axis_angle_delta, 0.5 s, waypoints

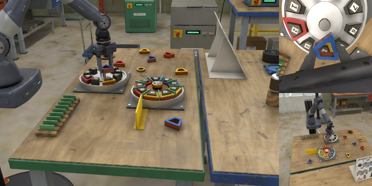R 458 240 106, 0 0 -100, 69 73 0, 52. Base. Camera 804 -1153 641, -12 89 -43, 99 12 -3

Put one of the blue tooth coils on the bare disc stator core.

position: 1.2 10.9 -1.0; rotation: 0.00 0.01 1.00 11.5; gripper: 4.4
base: 0.0 0.0 0.0
